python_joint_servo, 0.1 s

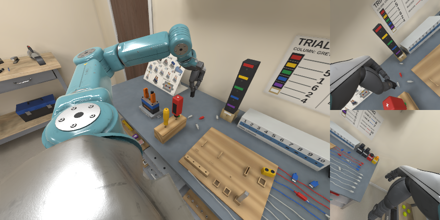R joints 117 93 -73 115 -88 92 -158, 369 -449 405, 0 0 -100, 100 0 0, 96, tips 15 -12 123, 21 106 124, 4 106 125. L joints 95 88 -75 119 71 -78 46, 435 433 299, 0 1 -100, -97 -25 0, 1, tips 16 -34 124, 17 -55 125, 7 -45 63. Torso joints 377. Base. Head 61 40. Camera 87 74 582, 37 67 -65, 87 -49 0
right.servo_j([2.044, 1.616, -1.275, 2.004, -1.541, 1.607, -2.751])
right.gripper.move(0.096)
right.move_thumb(0.015, -0.012, 0.123)
right.move_index(0.021, 0.106, 0.124)
right.move_middle(0.004, 0.106, 0.125)
left.servo_j([1.660, 1.528, -1.308, 2.077, 1.237, -1.364, 0.810])
left.gripper.move(0.001)
left.move_thumb(0.016, -0.034, 0.124)
left.move_index(0.017, -0.055, 0.125)
left.move_middle(0.007, -0.045, 0.063)
torso.move(0.377)
base.move(0.000, 0.000, 0.000)
head.move(1.061, 0.704)

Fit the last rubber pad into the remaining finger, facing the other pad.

left.servo_j([1.640, 1.617, -1.292, 1.970, 1.297, -1.294, 0.626])
left.gripper.move(0.000)
left.move_thumb(0.017, -0.044, 0.121)
left.move_index(0.018, -0.046, 0.122)
left.move_middle(0.006, -0.045, 0.063)
